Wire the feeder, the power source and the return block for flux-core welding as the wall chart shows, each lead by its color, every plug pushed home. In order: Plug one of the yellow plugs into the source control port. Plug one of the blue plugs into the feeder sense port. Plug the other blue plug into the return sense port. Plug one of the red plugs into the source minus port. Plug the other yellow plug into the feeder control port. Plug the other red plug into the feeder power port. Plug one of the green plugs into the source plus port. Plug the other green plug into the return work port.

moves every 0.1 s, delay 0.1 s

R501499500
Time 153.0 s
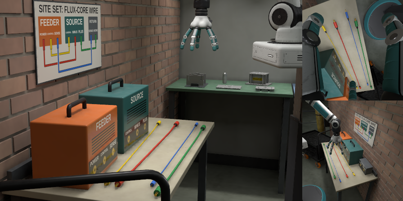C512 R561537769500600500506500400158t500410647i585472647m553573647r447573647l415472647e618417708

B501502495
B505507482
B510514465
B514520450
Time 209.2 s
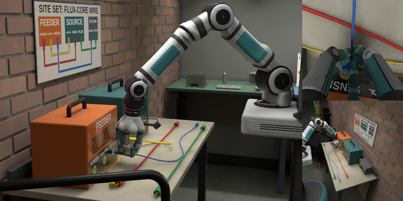C512 R479628635488599503425493434005t500485648i514491649m510503645r500507644l490493643e562501656

Rt500508496i487508493m491499497r498495499l501504500
Rt500509495i486509492l501504499
Rt500510495i485509491m490498496r499493498l502504498
R493499503t500508496i486509493m491499497r498495499l500504500
R492498503t500509495i485509492m490498496r499494498l502504499
R492497503t500510495i484509491m489497496r499493497l503505498
Rt500511494i482510489m489496494r500492496l504505497
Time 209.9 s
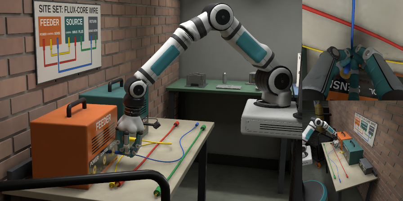C512 R479627635488599503425493434006t500485648i514491650m510502645r501507644l490493644e562501656

R492497503t500512494i481510489m488495494r500491496l505505497
Rt500513493i480511488m487494493r501490495l506506496
Rt500514492i479511486m487494492r502489494l507506495
Ri478512486m486493491r503488493l509507494
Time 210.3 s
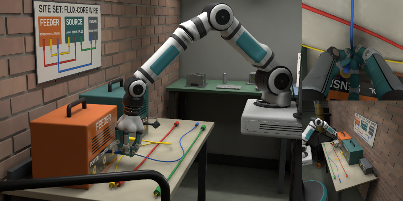C512 R478627636488599503425493434005t500486648i514491650m510501645r501507643l491493644e562501656

Rt500515491i477512484m485492490r503487492l510507493
Rt500516491i476512484m485491490r504487492
R493497502i475513483m484490489r504486491l512508492
Rt500517490i474513482m484490488r505485490l512508491
R492498501
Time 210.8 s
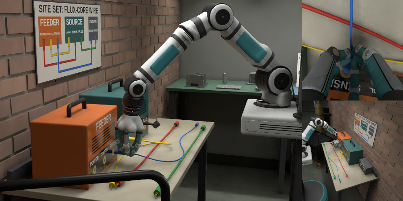C512 R478627636488599503425493434004t500486648i513491649m510501645r501507643l491494644e562501656

R492498501
R492497501i475513483m484490489
hold
R492498501r505486490
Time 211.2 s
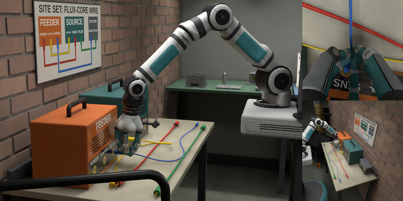C512 R478627635488599503425493434004t500486647i513491649m509501644r501507643l491494644e562501656

Ri475512483
Rm485491490r505486491l512508492
Rt500516491i476512484l511507492
Rm486491490
R496498501t500515491i477511484m489491490r505487491
R498498501t500507494i486508490m494498495r500495496l504505496
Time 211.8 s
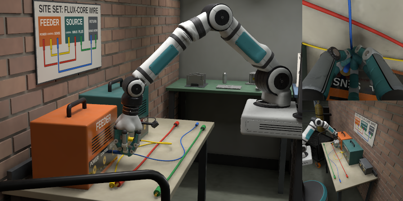C512 R477627635488599503425493434003t500486648i513492649m509500645r500507644l491494644e562502656

R501498500t500494498i502503496m504511500r490508501l491501501
R503498500t500486499i512500498m510519502r485515503l484498503
R503498500t500485500i513500498m510518503r485515504l483497503
R504498500t500489501i512498500m505514503r487512504l485497503
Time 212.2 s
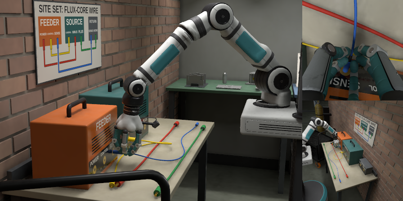C512 R477626635487599503425492434023t500477646i519493646m514512645r492515644l481493645e562501656

R503494500t500497500i506499500r489509502l494499500
R505486499i502499500r491507501l499500500
R511477499t500501500r492506501
R520468503500501500500
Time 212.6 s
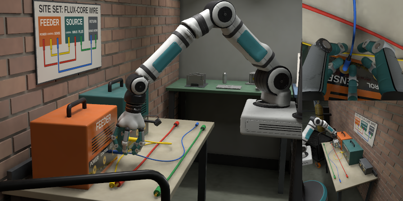C512 R480623634486599503425491434042t500471646i527491646m517522647r482525646l472491646e565499656

R528465510500503500500r501499500l501500500
R531473527499508500500r504496500
R531485544498514499500
R528493552498518498500
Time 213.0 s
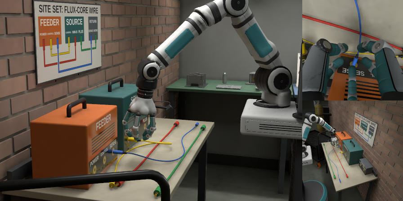C512 R489611640486599503422491439043t500472646i527491646m517522647r481525647l473491646e577488661

R527496553499520498500
R527498553499521499500
R527498554498523499500
R527498554498525499500
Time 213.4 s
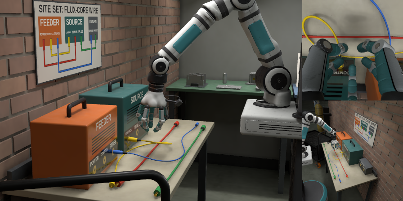C512 R502610665489599504406491468040t500472646i527491646m517522647r483523647l473491646e586482670

R527499553499526499500
R527500553499527499500
R526500554499528499500
R526500553500529499500
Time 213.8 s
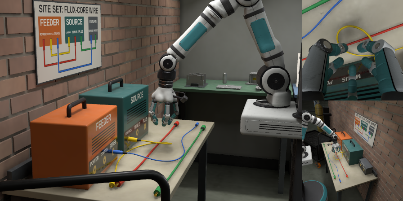C512 R512610686491600504400491502040t500472646i527491646m517522647r483523647l473491646e593479677

R526500553500529499500
R526500553500529499500
R527500553500529499500
R527501553500528500500
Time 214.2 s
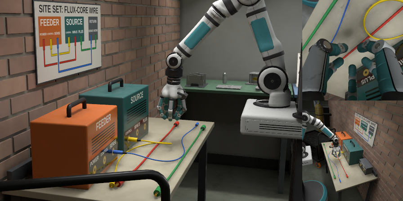C512 R525610712495600506413493549040t500472646i527491646m517522647r483523647l473491646e598478683

R526501554501528500500
R526501554501527499500
R526501554501526499500
R526502554501524500500
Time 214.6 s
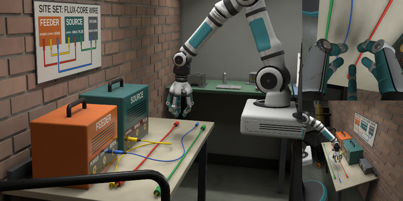C512 R536611735498600507440493580040t500472646i527491646m517522647r483523647l473491646e599478689

R526502554502523500500
R526502554502521500500
R526503554502519500500
R526504553501516500500
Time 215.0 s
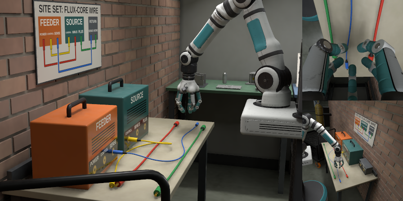C512 R547612758500600508470492595040t500472646i527491646m517522647r483523647l473491646e599480698

R526504552501513500500
R524505549
R520507542501502499500
R513508527
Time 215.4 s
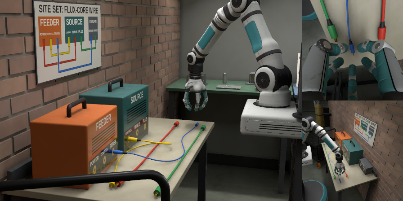C512 R558614780501600508485492599040t500472646i527491646m517522647r483523647l473491646e599484709

R506508513
R502505504
hold
hold
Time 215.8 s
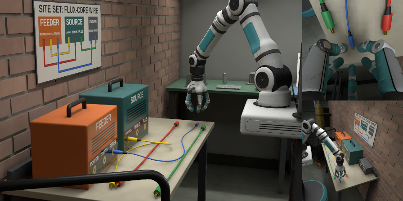C512 R560617786502600509485492599040t500472646i527491646m517522647r483523647l473491646e599487715

hold
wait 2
R500499498
hold
hold
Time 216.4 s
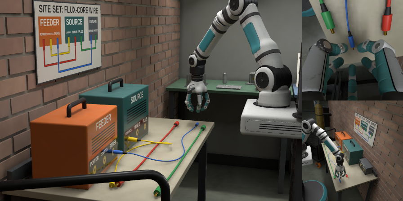C512 R560617785502600509485492598040t500472646i527491646m517522647r483523647l473491646e599487715

R501500499
R503508496500501501500
R504517493500502501500
R505526491500503500500
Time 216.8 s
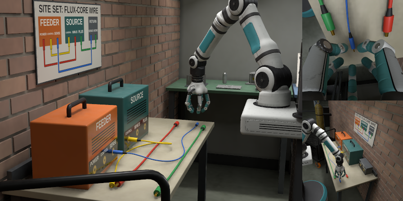C512 R560620784502600509486492599040t500472646i527491646m517522647r483523647l473491646e598488715

R504531490499504500500
R503529493
R502523497
R501517499
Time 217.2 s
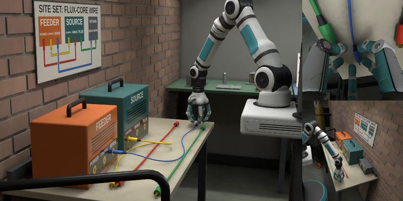C512 R562632781502600508490493599040t500472646i527491646m517522647r483523647l473491646e595492720

R501512499
R501506500
hold
Rr501500500
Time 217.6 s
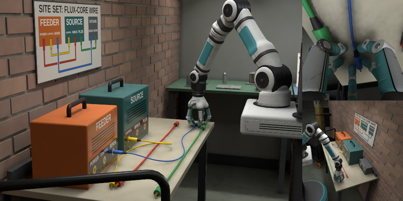C512 R562637781502600508490493599040t500472646i527491646m517522647r483523647l473491646e594494723

Rt500500501i499500501m498498500r502499500l501500501
Rt500504501i496501501m496495500r504496500l505501501
Rt500507501i493502500m494493500r505493500l508503500
Rt500510500i490503500m495494500r506491500l510504499
Rt500506499i494502499m500500499r504495499l507502499
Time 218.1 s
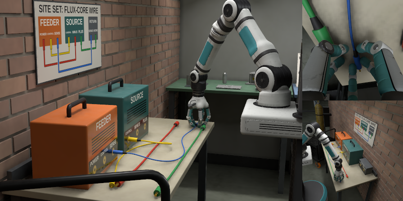C512 R562637781502600508490493599032t500476647i524492647m514519647r486520647l477492647e594494723

Rt500506500i494502500r505495499l506502500
Rt500501499i497501498m496497498r504498498l502500499
Rt500503498i494502497m493492497r506494496l505502497
Rt500507496i489504494m489487494r509490493l510503494
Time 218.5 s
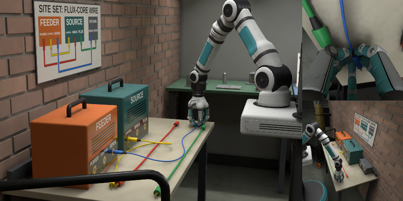C512 R562637781502600508490492599023t500483647i518494647m514518647r488514647l484495647e594494723

Rt500508496i488504494m489487493r510490493l510503494
hold
R500501499t500504498i493501497m493492495r507497497l501502499
Rt500502499i495500498m494494496r506499498l499501501
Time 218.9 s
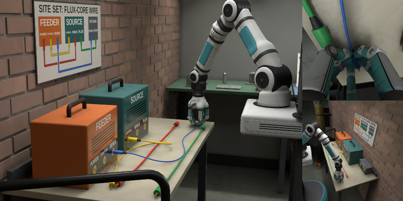C512 R562637781502600508490492599014t500486645i514496645m511513646r489508645l492496642e594494723

hold
R501502499
hold
hold
R501503499
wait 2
R500494499
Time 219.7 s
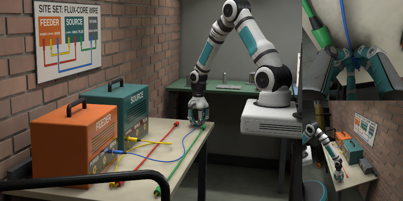C512 R562637781502600508490492599015t500485645i515496645m511513646r488508645l491496643e594494723

R498485498
R489476495500497500500i496501498
R479473492500492501500t500503499i495501497m494494496r508497497l501502499
R473478489500484501500t500504498i494502496m493493495r508496496l502502498
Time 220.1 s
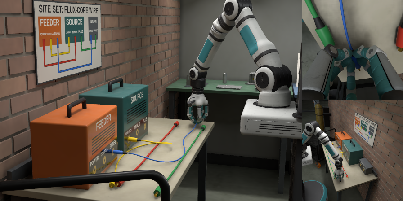C512 R559631780502600508488492599014t500486645i514496645m511512646r488509645l491496643e594492719

R471486488500478501500t500505498i492502496m492492494r509495495l503502498
R472493489500474501500t500505497m492491494r510494494l504502497
R475495490500473501500
R477497490500473502500
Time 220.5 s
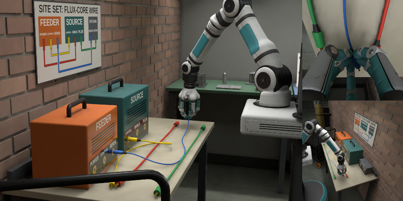C512 R547625776498600508459492591013t500486645i513497645m511512646r488508645l492496642e592490714

R478498491500474502500
R479498491501474502500
R479498492501473502500
R478499493501473502500
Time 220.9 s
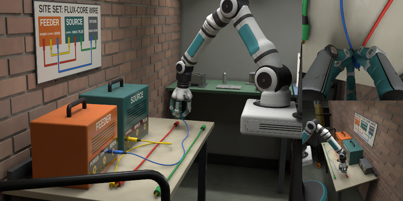C512 R537624772493600507427490568013t500486644i513497645m511511646r488508645l493497642e589490713

R478499494502474501500
R476499495502474502500
R474499496502474502500
R471501497503474502500
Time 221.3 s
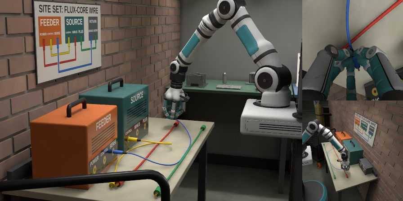C512 R527624769489599506407487533013t500486645i513497645m511511646r488508645l493496642e586492713

R468501499503475502500
R464501501502482502500
R463502502502489501500
R469503502
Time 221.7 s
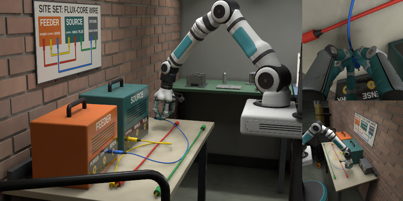C512 R512625769485599505401485499012t500486644i513497645m510511646r488508645l493496642e579496714

R479503502
R490501501500500501500
hold
hold
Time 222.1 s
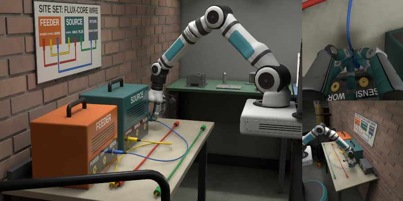C512 R502626769484599505401485495012t500487644i513497645m511511646r488508645l493496642e574501715

hold
hold
hold
R492499503
R482498506
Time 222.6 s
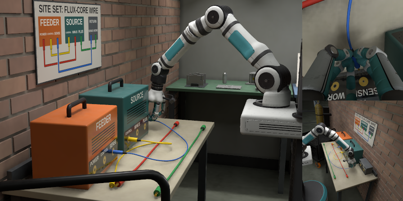C512 R502626769484599505401484495013t500486644i513497645m511511646r488508645l493496642e574501715

R477498507
R477497507
R479497506500500500500
R482498505
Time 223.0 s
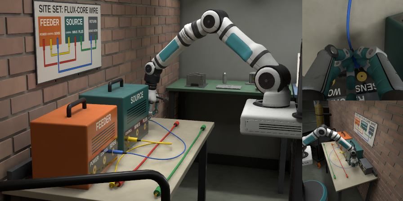C512 R493626772484599505401484495013t500486644i513497645m511511646r488508645l493496642e569507717

R487500504
R493500503
R497500501
R498500501
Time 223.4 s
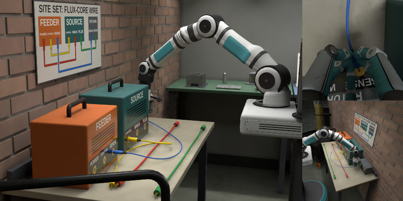C512 R487626774484599505401485495013t500486644i513497645m511511646r488508645l493496642e566511718

R499501501
R499500501
R498499501
R498499501
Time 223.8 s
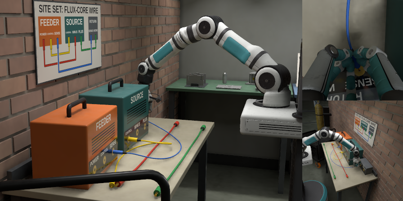C512 R485626775484599505401485495013t500486644i513497645m511511646r488508645l493496642e565512718

R499498500501500502500
R499497500501500503500
R500497500501500504500
R499497500501500504500
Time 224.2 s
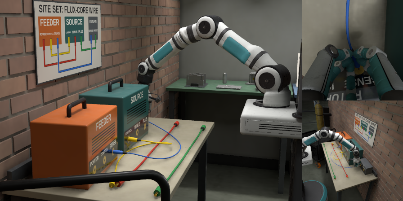C512 R485626775482598506402483494012t500486644i513497645m511511646r488508645l493496642e565512718

R500497500501500503500
Ri492502495r509496495l502502499
hold
R500499500
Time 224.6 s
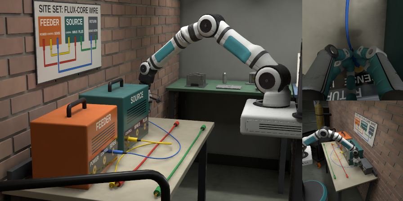C512 R484626775478597507402479494012t500486644i513496645m511510646r489507645l493496642e566510718

hold
R499499500500500501500
R498499500
R498499500501500502500
R498499500
R498499500
